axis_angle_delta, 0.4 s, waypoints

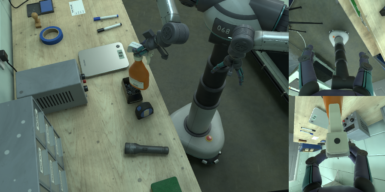R 346 -239 1204, 0 -72 -69, 100 -1 0, 17, tips 0 -14 95, 8 15 96, -8 14 96. L 274 62 1146, 0 0 -100, 0 -100 0, 83, tips 0 50 96, 8 -49 97, -8 -49 97. Camera 878 72 1839, -49 -27 -83, -47 88 -1

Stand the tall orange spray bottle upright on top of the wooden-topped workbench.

right position: 8.4 -4.7 -1.1; rotation: -0.04 0.00 1.00 4.4; gripper: 0.3; thumb: 0.0 3.2 -2.4; index: 0.0 -3.2 -2.1; middle: 0.0 -3.1 -2.0
left position: 0.0 0.0 0.0
